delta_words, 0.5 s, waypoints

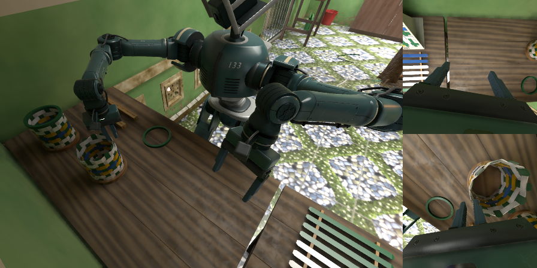R -334 551 491, 0 100 0, -89 0 -45, 17. L 79 410 226, -30 92 -25, -64 0 77, 90. Base. Camera 732, 1 74 68, 100 -2 0

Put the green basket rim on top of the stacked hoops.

R right 63 up 9 away 84 tipnear 2 ccw 13 tipright 1 open 44 L up 1 B499500500
